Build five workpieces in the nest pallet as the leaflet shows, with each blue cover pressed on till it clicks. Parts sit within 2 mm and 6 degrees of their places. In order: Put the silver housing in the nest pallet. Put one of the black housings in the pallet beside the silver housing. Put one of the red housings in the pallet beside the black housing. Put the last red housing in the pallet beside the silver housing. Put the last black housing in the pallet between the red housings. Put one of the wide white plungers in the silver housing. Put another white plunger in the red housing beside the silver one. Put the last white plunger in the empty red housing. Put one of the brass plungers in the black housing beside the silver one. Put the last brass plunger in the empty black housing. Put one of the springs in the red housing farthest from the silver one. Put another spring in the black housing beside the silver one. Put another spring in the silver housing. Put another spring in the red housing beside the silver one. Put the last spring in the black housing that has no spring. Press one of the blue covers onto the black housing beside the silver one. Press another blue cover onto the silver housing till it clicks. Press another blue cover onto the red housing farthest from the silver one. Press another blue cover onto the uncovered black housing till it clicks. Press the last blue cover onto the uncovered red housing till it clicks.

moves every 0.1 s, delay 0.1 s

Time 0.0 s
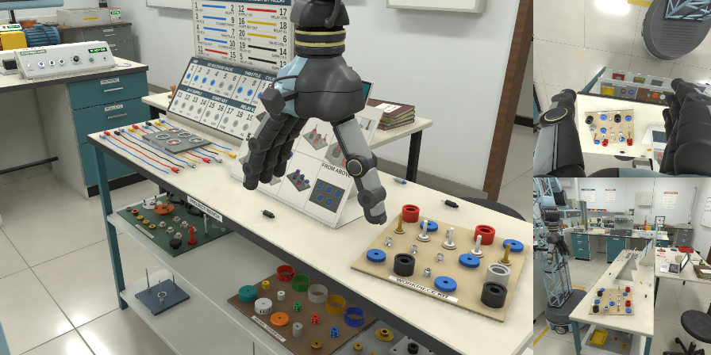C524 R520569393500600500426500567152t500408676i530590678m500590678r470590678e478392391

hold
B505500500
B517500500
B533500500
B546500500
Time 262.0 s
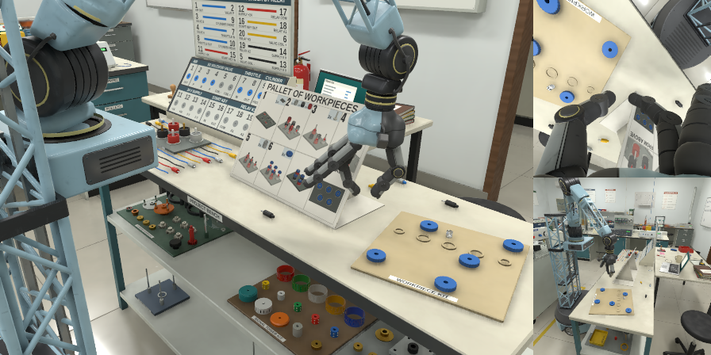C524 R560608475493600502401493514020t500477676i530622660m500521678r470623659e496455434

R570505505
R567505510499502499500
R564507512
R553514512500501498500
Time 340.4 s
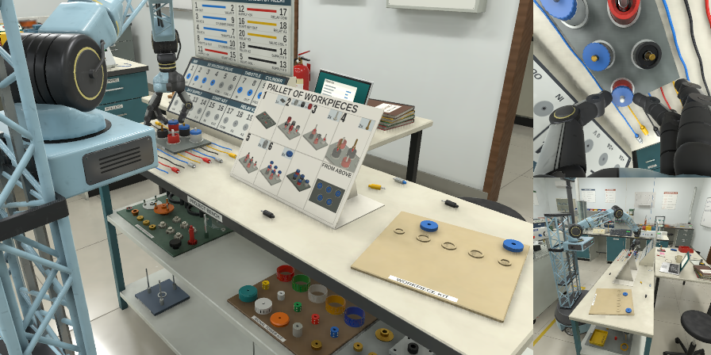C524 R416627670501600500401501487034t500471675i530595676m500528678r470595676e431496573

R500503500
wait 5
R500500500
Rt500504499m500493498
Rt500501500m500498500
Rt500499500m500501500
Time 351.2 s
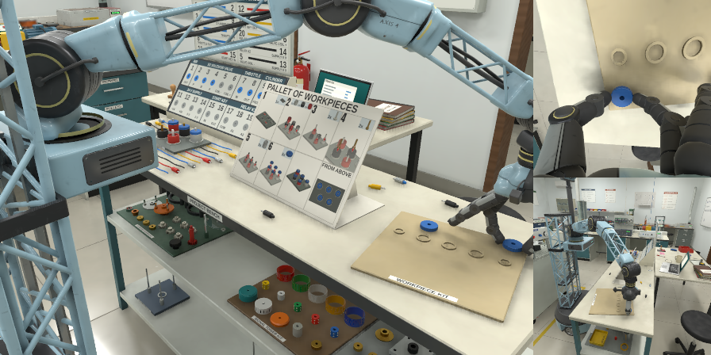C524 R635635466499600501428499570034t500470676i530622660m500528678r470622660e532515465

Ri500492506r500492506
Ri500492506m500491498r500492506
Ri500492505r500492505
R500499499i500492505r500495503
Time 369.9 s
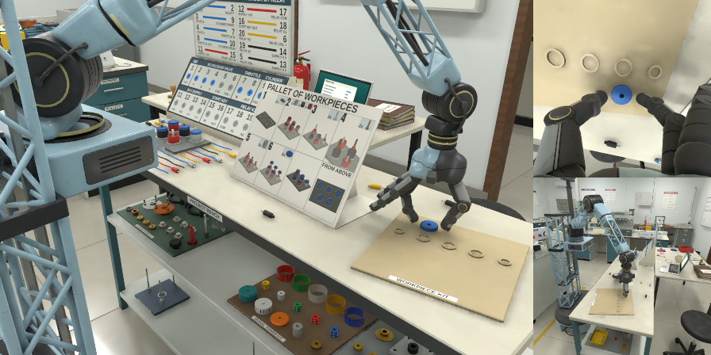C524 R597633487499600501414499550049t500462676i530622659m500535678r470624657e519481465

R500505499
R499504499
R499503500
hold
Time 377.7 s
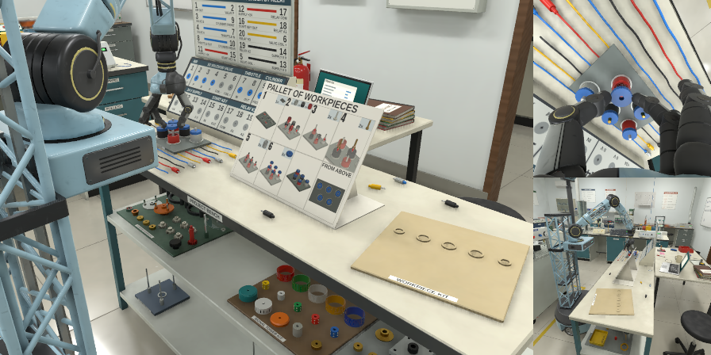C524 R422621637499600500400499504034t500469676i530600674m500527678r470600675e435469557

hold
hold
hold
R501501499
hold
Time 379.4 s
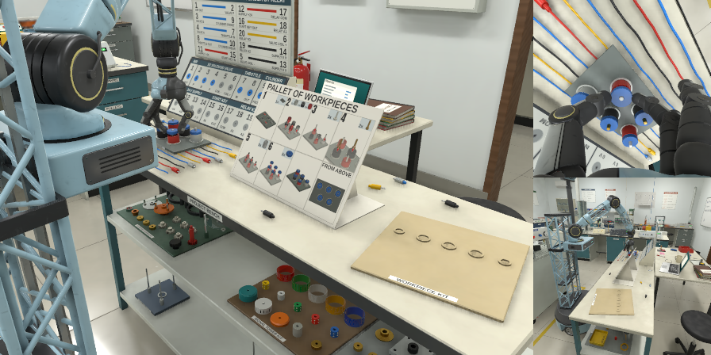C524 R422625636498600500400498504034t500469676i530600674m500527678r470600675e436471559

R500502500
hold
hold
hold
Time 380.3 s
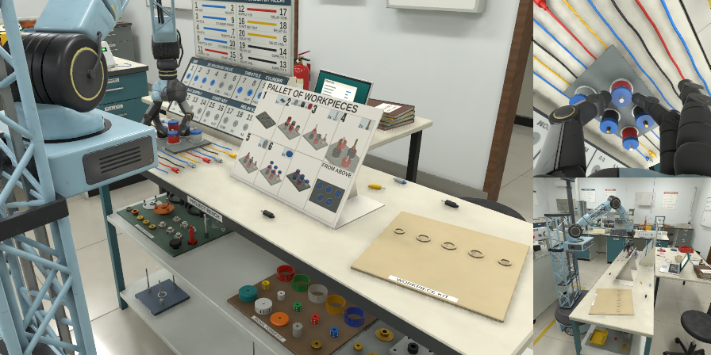C524 R422627636498600500400498504034t500469676i530600674m500527678r470600675e436472559

R500504500
R500503500
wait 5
R500500500
Rt500504499i500499500m500493498
Rt500501500m500498500
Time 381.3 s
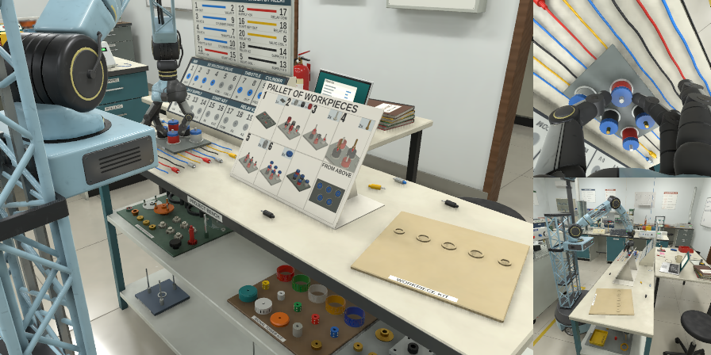C524 R422627636498600500400498504035t500469676i530599675m500528678r470600675e436472560

Rt500499500i500501500m500501500
Ri500501500
Rt500499500m500501500
Rt500499500m500501500
Rt500497500m500503500
Rt500493500i500508495m500507500r500508495
Ri500513492m500506500r500514491
Rt500496500i500514491m500504500r500515490
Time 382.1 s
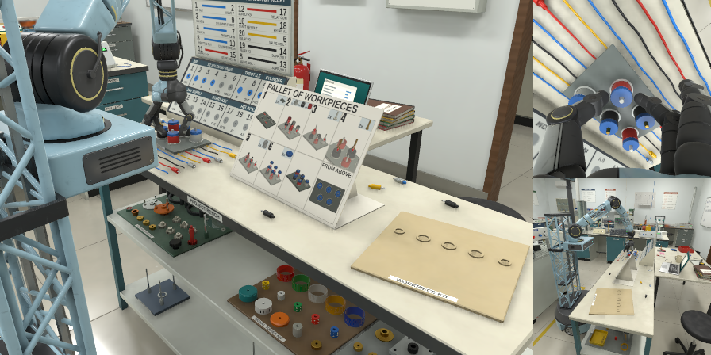C524 R422628636498600500400498504044t500465676i530603673m500533678r470603673e436473560

Rt500499500i500514490r500515489
Ri500511491r500513490
Rt500501500i500510492
Ri500507494r500506495
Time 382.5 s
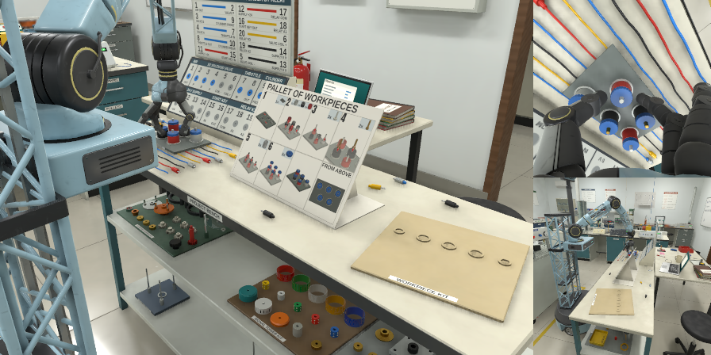C524 R422628636498600500400498504049t500462676i530619662m500535678r470621660e436473560

hold
hold
R500497499i500502498
R500493499
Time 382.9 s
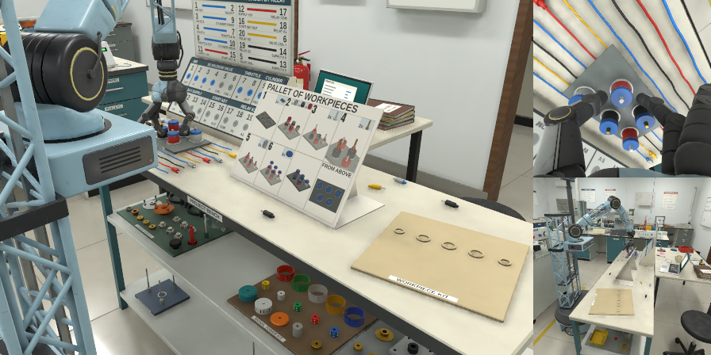C524 R422628636498600500400498504049t500463676i530623659m500535678r470625657e436473560

R500487500
R501481501
R500473500
R498467497t500499500m500501500
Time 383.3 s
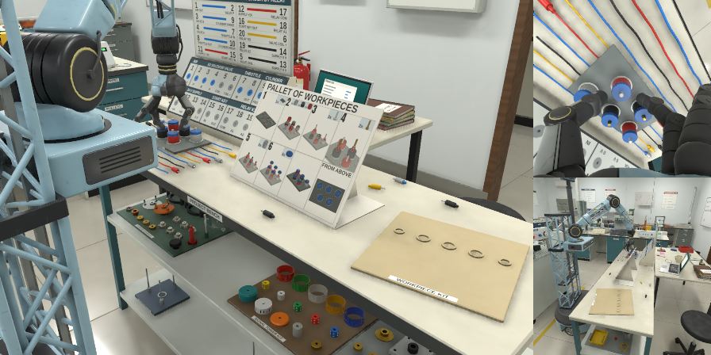C524 R422621637498600500400498504049t500463676i530623659m500535678r470625657e436470557

R495463491t500496500m500504500
R492463485t500499500m500501500
R490466479500500499500t500496500m500504500
R489471474t500499500m500501500
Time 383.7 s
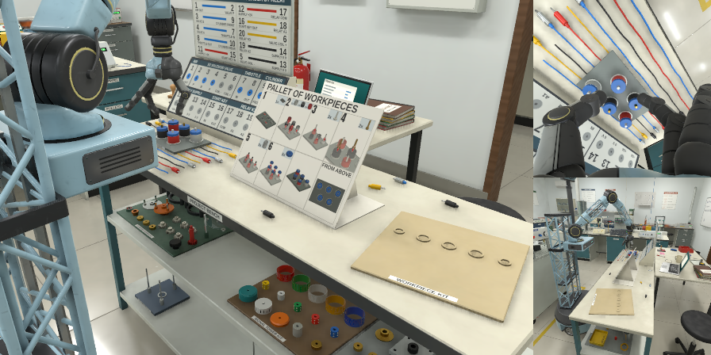C524 R420606632499600501400498504052t500461676i530623659m500537678r470625657e435460549

R488475470t500495500m500504500
R488477468t500499500m500501500
R488479469t500496500m500504500
R488482473499500500500t500499500m500501500
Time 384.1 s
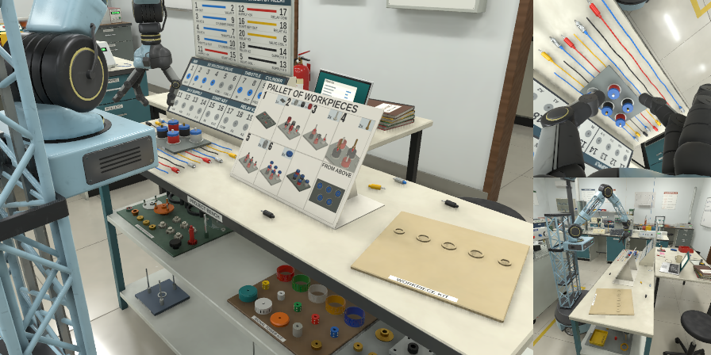C524 R415596620499600501400499504058t500458676i530623659m500540678r470625657e431448538

R490486478t500495500m500504500
R493489481t500499500m500501500
R496492487t500495500m500504500
R498495493499500499500t500493500m500507500
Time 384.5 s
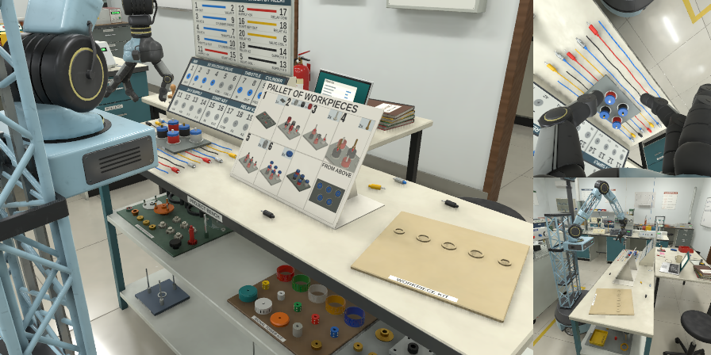C524 R411590610500600501400500504063t500456676i530623659m500542678r470625657e429441529

R499498497t500490500m500510500
Rt500488500m500512500
Rt500488500m500512500
Rt500487500m500512500
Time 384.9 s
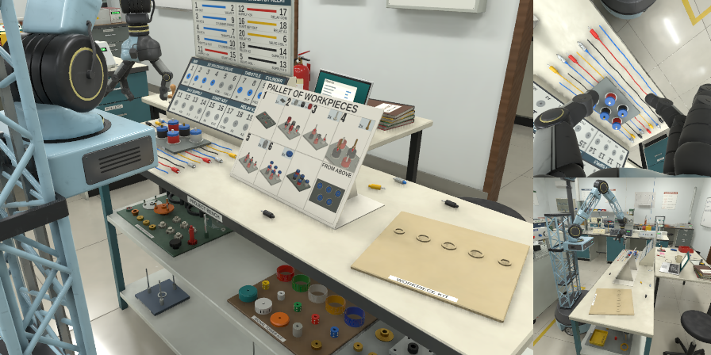C524 R410589609501600500400501504083t500446676i530623659m500553678r470625657e428439528

Rt500487500m500512500
Rt500487500m500512500
Rt500487500m500512500
Rt500487500m500512500
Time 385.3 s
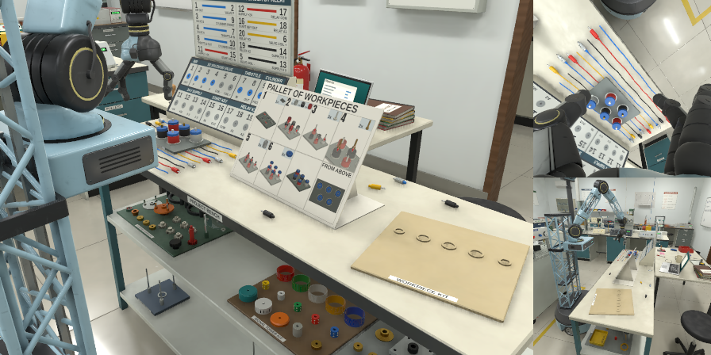C524 R410589609501600500400501504112t500432676i530623659m500567679r470625657e428440528

Rt500488500m500512500
R500500500t500488500m500511500
Rt500487499m500511499
Rt500492501m500510500
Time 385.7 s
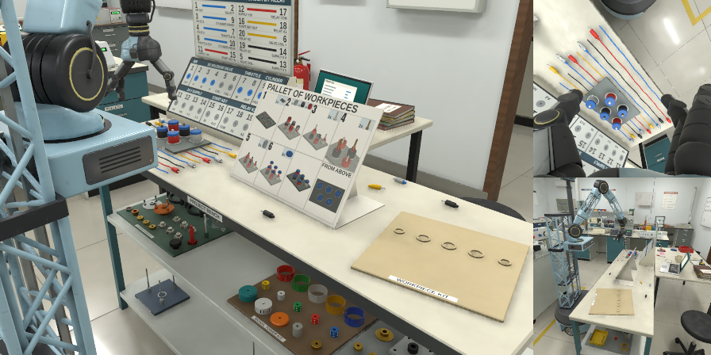C524 R410589609501600500400501504140t500418676i530623659m500582679r470625657e428440528

Rm500507500
Rt500495500
hold
hold
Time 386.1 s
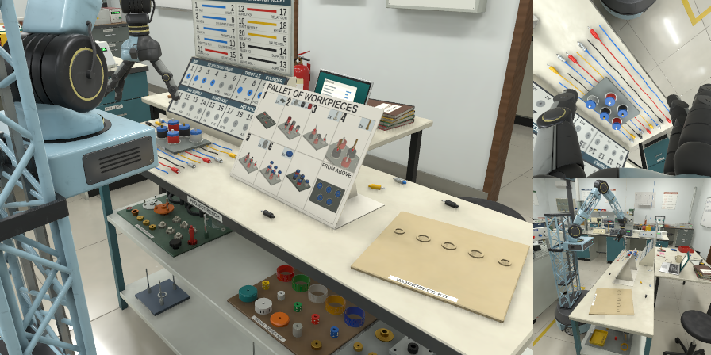C524 R410589609501600500400501504152t500411677i530623658m500591678r470625657e428440528

hold
hold
hold
hold
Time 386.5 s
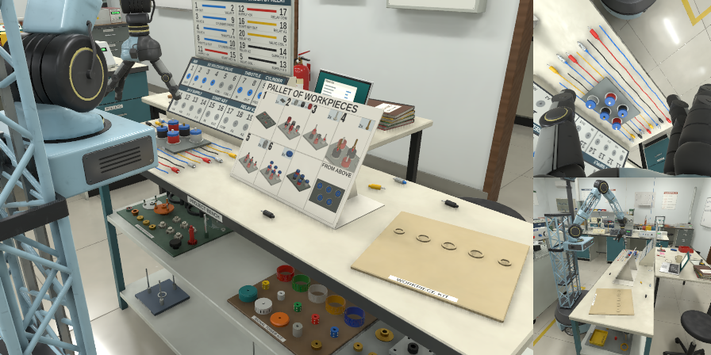C524 R410589609501600500400501504152t500407676i530623658m500591678r470625657e428440528

hold
hold
hold
hold
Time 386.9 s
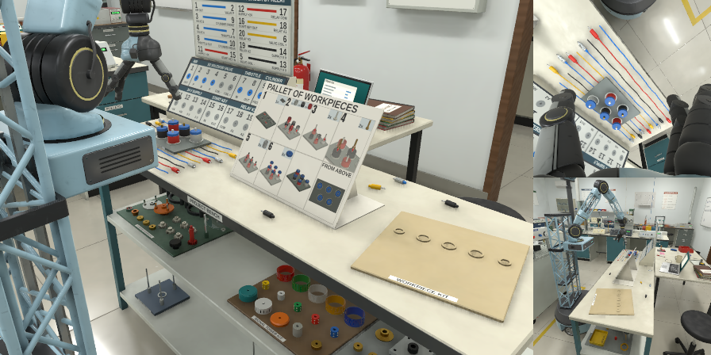C524 R410589609501600500400501504152t500407676i530623658m500591678r470625657e428440528

done
